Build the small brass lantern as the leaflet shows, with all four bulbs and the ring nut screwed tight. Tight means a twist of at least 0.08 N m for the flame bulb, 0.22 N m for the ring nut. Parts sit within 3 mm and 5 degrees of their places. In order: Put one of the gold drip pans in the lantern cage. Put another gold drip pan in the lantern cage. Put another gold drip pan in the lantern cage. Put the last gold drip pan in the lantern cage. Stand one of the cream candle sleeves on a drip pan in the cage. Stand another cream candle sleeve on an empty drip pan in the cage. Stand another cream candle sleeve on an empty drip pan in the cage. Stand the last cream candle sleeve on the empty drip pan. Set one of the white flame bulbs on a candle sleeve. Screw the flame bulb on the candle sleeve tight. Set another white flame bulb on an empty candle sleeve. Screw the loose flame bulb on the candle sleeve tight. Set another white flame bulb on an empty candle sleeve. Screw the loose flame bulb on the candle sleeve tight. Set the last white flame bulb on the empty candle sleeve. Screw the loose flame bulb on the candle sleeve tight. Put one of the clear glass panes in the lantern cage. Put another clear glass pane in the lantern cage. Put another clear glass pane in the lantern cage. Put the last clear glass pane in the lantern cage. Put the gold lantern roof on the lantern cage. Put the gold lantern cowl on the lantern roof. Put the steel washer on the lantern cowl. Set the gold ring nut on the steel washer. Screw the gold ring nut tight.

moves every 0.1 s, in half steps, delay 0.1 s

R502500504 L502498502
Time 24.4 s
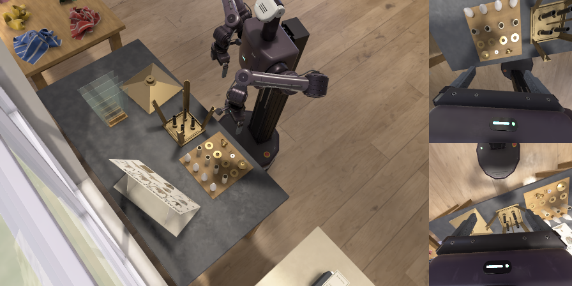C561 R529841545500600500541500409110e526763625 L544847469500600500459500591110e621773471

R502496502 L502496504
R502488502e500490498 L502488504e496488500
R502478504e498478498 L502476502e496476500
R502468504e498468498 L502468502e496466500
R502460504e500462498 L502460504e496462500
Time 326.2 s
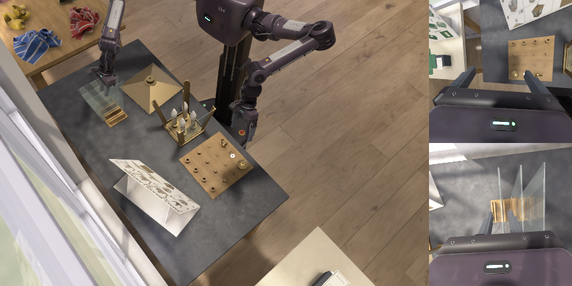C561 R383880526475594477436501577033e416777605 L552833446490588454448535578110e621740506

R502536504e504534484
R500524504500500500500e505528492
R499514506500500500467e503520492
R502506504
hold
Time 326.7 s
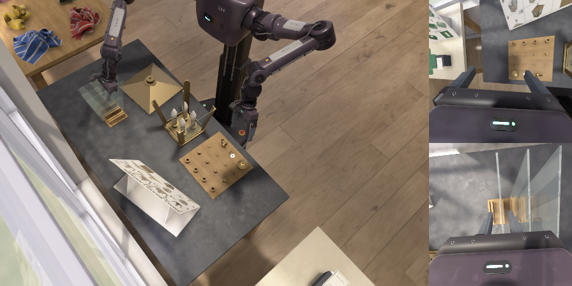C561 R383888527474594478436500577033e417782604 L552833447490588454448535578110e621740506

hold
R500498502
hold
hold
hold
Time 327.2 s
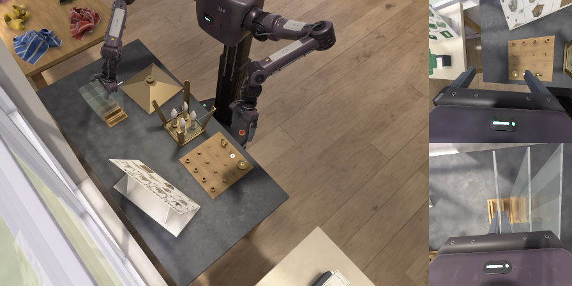C561 R383888527474594478436500577003e417782604 L552833446490588454448535578110e621740506

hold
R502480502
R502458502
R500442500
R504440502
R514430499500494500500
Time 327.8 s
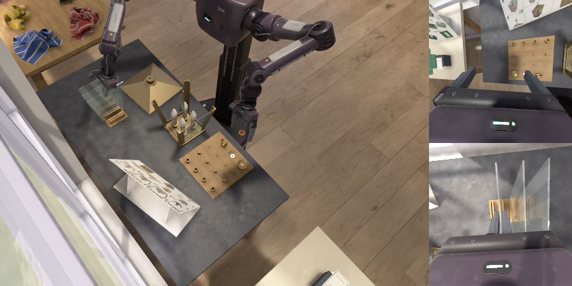C561 R383877526474594478436500577005e416776607 L552833446490588454448535578110e621740506

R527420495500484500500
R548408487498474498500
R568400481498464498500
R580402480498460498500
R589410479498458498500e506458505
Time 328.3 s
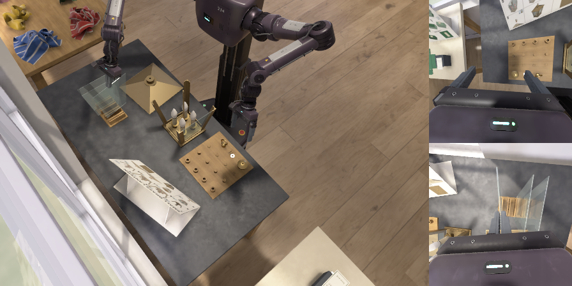C561 R397853522482594471418502557002e415765614 L552833447490588454448535578110e621740506

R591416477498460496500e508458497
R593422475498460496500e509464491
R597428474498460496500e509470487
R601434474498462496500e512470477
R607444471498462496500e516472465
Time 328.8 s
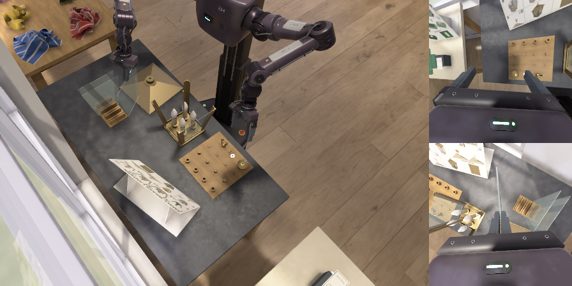C561 R424833515497594466403505522002e418755612 L552833446490588454448535578110e621740506

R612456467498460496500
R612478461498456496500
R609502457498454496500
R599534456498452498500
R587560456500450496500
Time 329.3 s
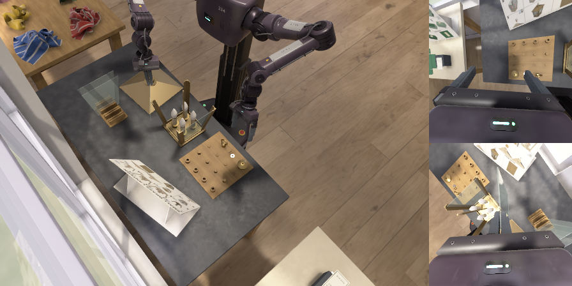C561 R454831503514594468402507479003e423753597 L552833446490588454448535578110e621740506

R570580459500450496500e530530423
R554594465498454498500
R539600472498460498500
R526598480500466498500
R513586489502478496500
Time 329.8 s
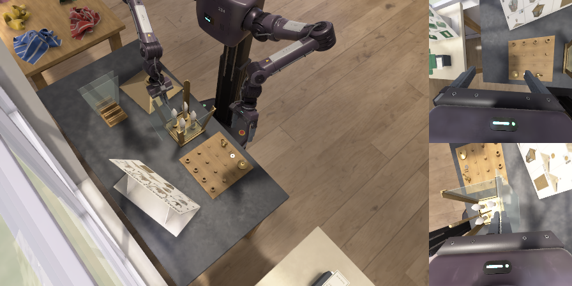C561 R468857493527594478420509440004e432764578 L552833446490588454448535578110e621740506

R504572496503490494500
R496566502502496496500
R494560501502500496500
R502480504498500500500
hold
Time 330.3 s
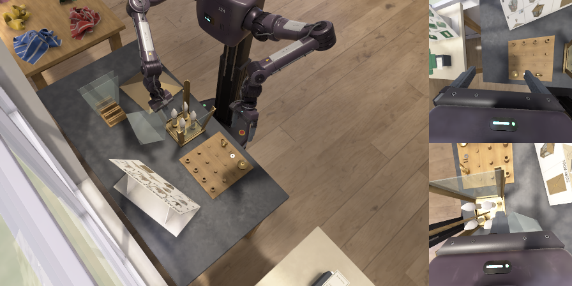C561 R469869491531593481424513436000e434771573 L552833446490588454448535578110e621740506

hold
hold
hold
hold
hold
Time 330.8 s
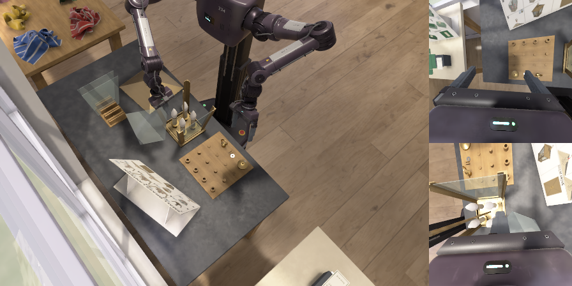C561 R469866491531593481424512436000e434770574 L552833446490588454448535578110e621740506

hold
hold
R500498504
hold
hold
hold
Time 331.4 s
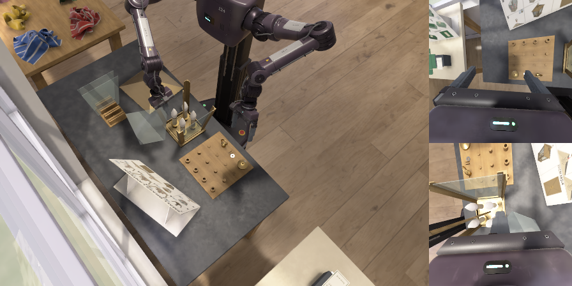C561 R469866491531593481424512436000e434770574 L552833446490588454448535578110e621740506

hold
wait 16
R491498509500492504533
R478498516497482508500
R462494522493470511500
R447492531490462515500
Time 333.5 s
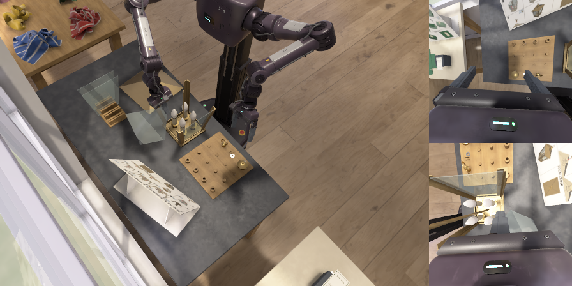C561 R466866493529594482430508429000e433767575 L552833446490588454448535578110e621740506

R440488534488458517500
R438488534486454517500
R439492532484454517500
R445496529484456515500e481490530
R451500525483454512500e479500532
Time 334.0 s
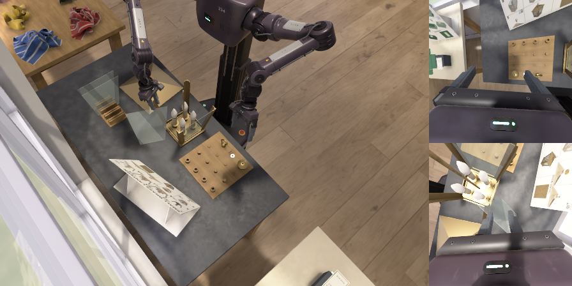C561 R449864501521596480466488407033e428760584 L552833446490588454448535578110e621740506

R457504524481454512500
R464510521481456510500
R472516517481458508500
R479518512483462504500
R485520511488468503500
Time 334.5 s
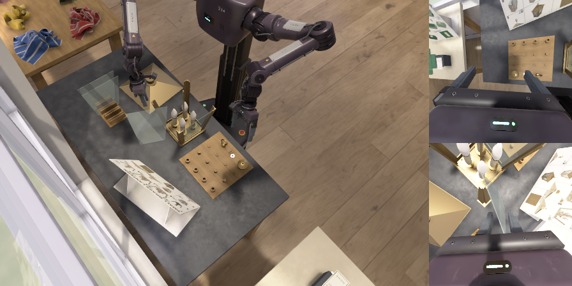C561 R439867506522593472509470405033e424760591 L552833446490588454448535578110e621740506

R489526509492478501500
R495530506496488502500
R500526504498494502500
R500518504
R500508504
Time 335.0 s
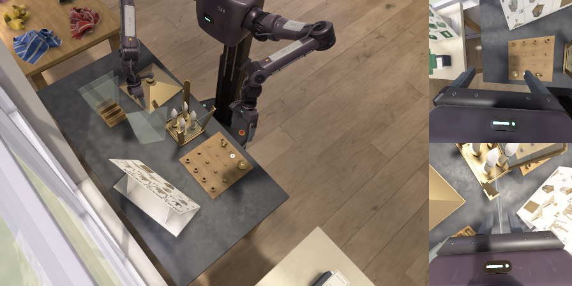C561 R437874507525592471524465410033e424764590 L552833446490588454448535578110e621740506

R500500504
hold
hold
R504514496
R511532491
R515542487502500498500
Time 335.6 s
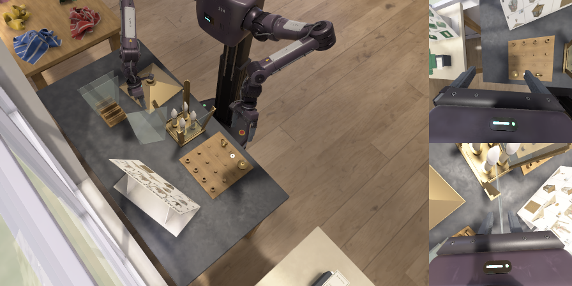C561 R437877506525592471524465409033e424767587 L552833447490588454448535578110e621740506

R514542485
R513542487
R511538491
R506528497
R504518498500500502467
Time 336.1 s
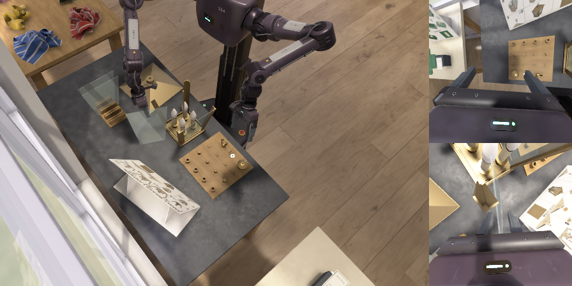C561 R441889502526592472524466409033e427775581 L552833446490588454448535578110e621740506

R502508500
R502504502
hold
R500498504
hold
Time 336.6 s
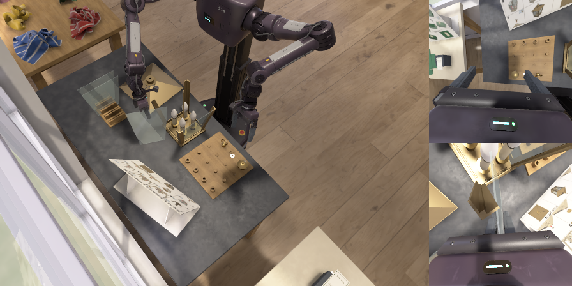C561 R442891501525593472524466409003e428776580 L552833446490588454448535578110e621740506

hold
hold
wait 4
R498496504
hold
hold
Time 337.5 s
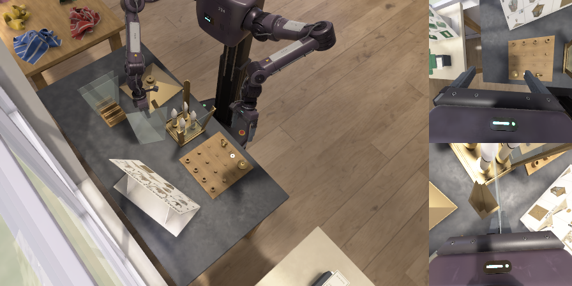C561 R441891502525593472524466409003e428776580 L552833446490588454448535578110e621740506

hold
R502478502
R502460502
R500448502
R500444504
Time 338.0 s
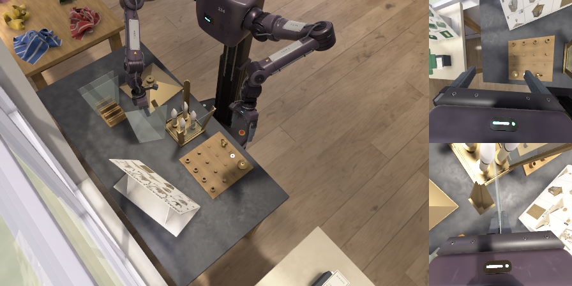C561 R441884502525593472524466409003e427771582 L552833446490588454448535578110e621740506

R500442502500502500500
R502440502502508498500
R506434497506520501500
R511430491510532501500
R519430488514538501500
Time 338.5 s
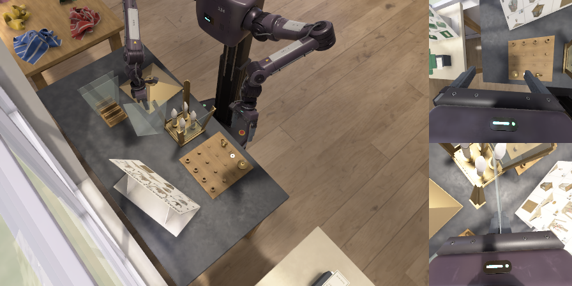C561 R442867500521594474510471405003e427760584 L552833446490588454448535578110e621740506

R523434486516540502500
R532440483516540500500
R540446480517540496500
R548456479517538494500
R556470479517538494500
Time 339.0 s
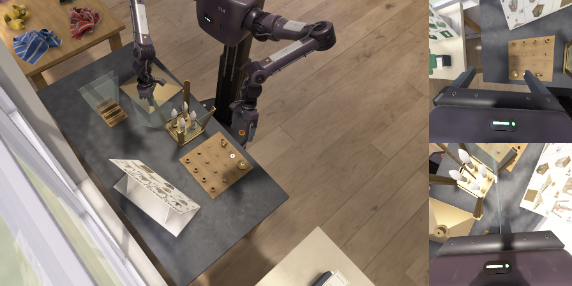C561 R452852494514598484472489405003e436754577 L552833446490588454448535578110e621740506

R558488482517538494500
R556502485515540491500
R547516495511540491500
R536528504509540493500
R521536510509538493500
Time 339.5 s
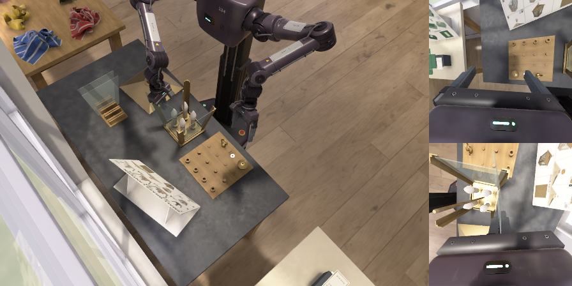C561 R466855491517598492437504422003e442760568 L552833446490588454448535578110e621740506

R511538513507532493500
R503538512507524495500
R497540510506514497500
R497546506504506496500
R498550502502502496500
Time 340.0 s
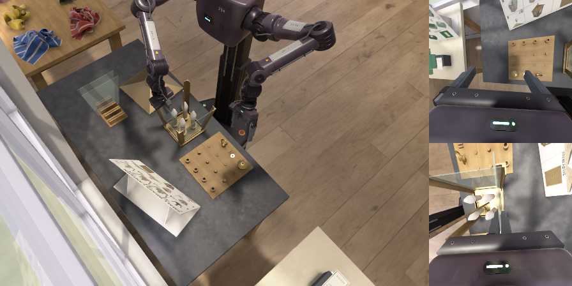C561 R467867492520598495424512437003e442770566 L552833446490588454448535578110e621740506

R498550502502500496500
R496546502502500496500
R496534504502500496500
R498518504
R500506504
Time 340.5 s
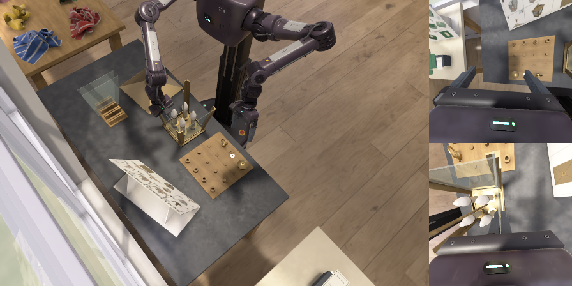C561 R466879492523597497424516437003e445778563 L552833446490588454448535578110e621740506

hold
hold
hold
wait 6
R501500506
R503504508
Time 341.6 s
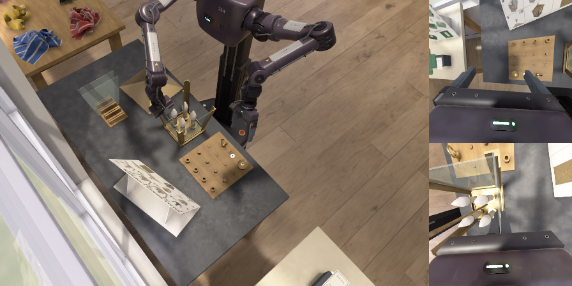C561 R467879492523597497424516437003e446778563 L552833446490588454448535578110e621740506

R503506508
R501506506
R500508504
R500508504
R502508504
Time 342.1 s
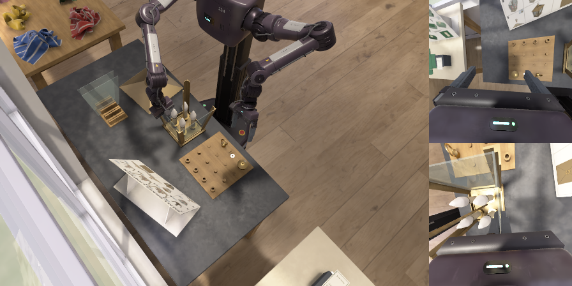C561 R467882492523597497424516437003e446780563 L552833446490588454448535578110e621740506

R500508504
R500506504
R499506506
R501508506
R501508506
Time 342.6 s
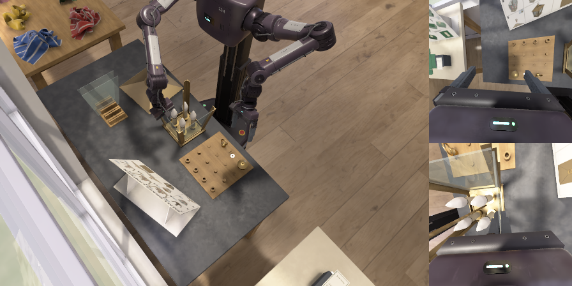C561 R467885492523597497424516437003e447782563 L552833446490588454448535578110e621740506

R500508504
R500508504
R502496504
R501496506
hold
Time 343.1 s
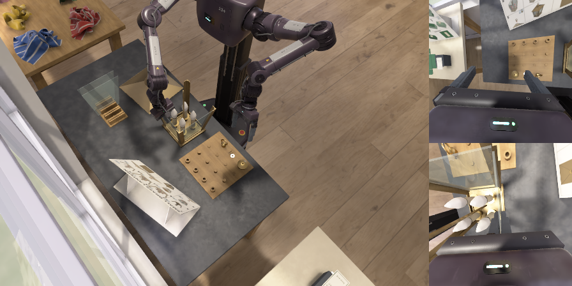C561 R467886492523597497424516437003e447782563 L552833446490588454448535578110e621740506

hold
hold
R500496504
R500498504500500500519
hold
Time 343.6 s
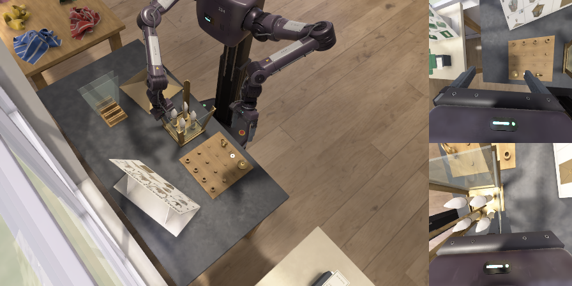C561 R467886492523597497424516437003e447782563 L552833446490588454448535578110e621740506

hold
hold
hold
hold
R498494504
R496478502
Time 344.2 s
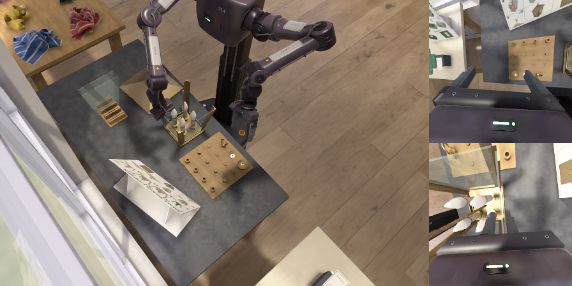C561 R467886492523597497424516437022e447782563 L552833446490588454448535578110e621740506

R494458499
R492438499
R488426499500502500511
R471426505498514500500
R452432515498528500500
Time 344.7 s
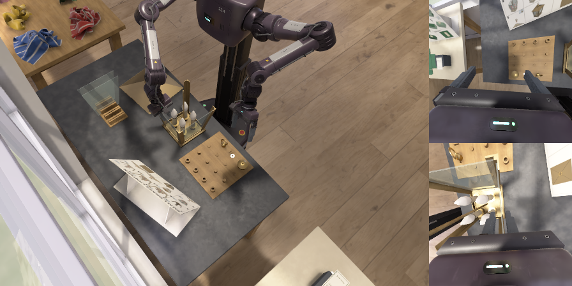C561 R464871491523597496423516439022e442772566 L552833446490588454448535578110e621740506

R433440527496538500500
R418450538496546498500
R409460545496548498500
R405466547496548500500
R402474551496546500500
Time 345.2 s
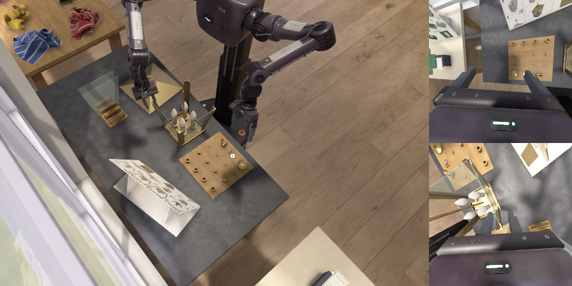C561 R443857499520597484405515474033e425767586 L552833446490588454448535578110e621740506

R402480553498546502500
R402484555498546502500
R402486557496544502500
R400492560494544501500
R398498560494544501500
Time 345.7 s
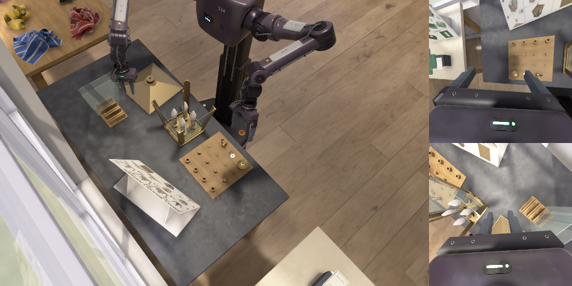C561 R415852513509596473402514517033e416767607 L552833446490588454448535578110e621740506

R400504560496546504500e488506555
R402510559496548504500e493504546
R404518559495548506500e494516544
R408526555495546508500e494522536
R423538551495542506500e497520526
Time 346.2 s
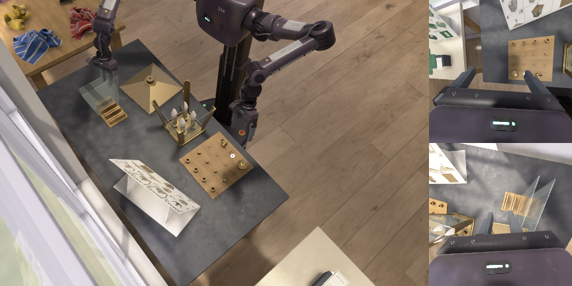C561 R387855529492594468420513558033e414771622 L552833446490588454448535578110e621740506

R438548540495534506500
R461548524498522504500
R483544512500512502500
R497534506500504502500
R502518502
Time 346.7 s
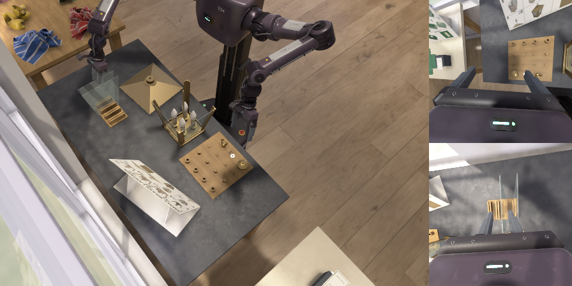C561 R374868537482593469435512575033e414776623 L552833447490588454448535578110e621740506

R502506500
hold
hold
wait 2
R504498502
R506498501
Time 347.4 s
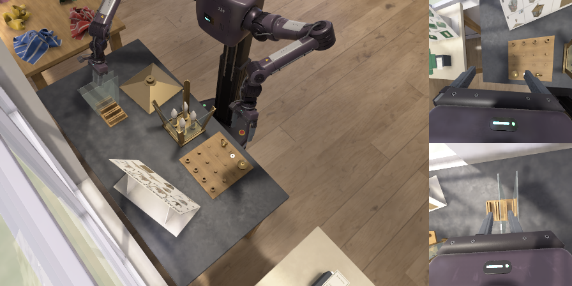C561 R374870537481593469435512575033e414777623 L552833447490588454448535578110e621740506

hold
hold
R502502502
R502518498506502505500
R504534496511502509500
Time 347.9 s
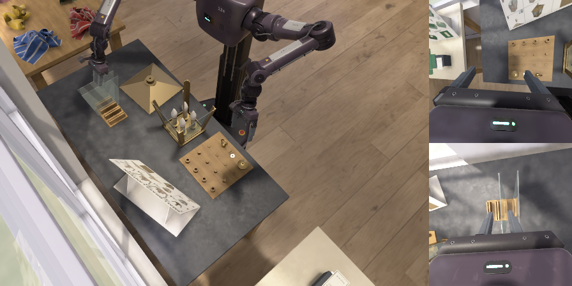C561 R375871536481593470435511575033e414777621 L552833447490588454448535578110e621740506

R507544495511502509500
R504548496509504509500
R504550500
R504544502502500502500
R502532504
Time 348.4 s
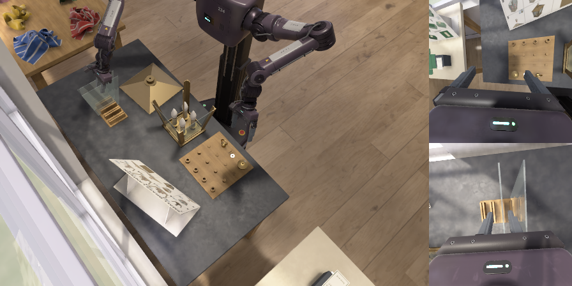C561 R376884535474594478436500577033e415783613 L552833446490588454448535578110e621740506

R502520502500500502467
R500510502
hold
R502498502
hold
